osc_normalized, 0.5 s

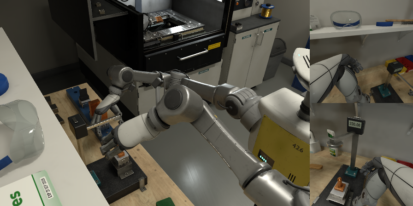R 519 -516 215, 4 41 -91, 100 -8 1, 78, tips 11 5 134, 25 99 136, 6 99 136, -11 100 132. L 611 -226 434, -1 -53 -85, -100 0 1, 75, tips 11 -6 134, 25 -96 135, 6 -97 135, -11 -97 131. Camera 855 295 987, -46 -66 -59, -83 56 1

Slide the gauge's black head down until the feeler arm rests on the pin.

[-0.004, -0.511, 0.263, -0.005, 0.000, -0.370, -0.72, -0.002, -0.020, 0.000, -0.001, 0.008, 0.001, 0.000, 0.013, 0.001, 0.000, 0.011, -0.005, 0.257, -0.683, -0.053, -0.352, -0.011, 0.000, -0.45, 0.000, 0.000, 0.000, 0.000, 0.000, 0.000, 0.000, 0.000, 0.000, 0.000, 0.000, 0.000]
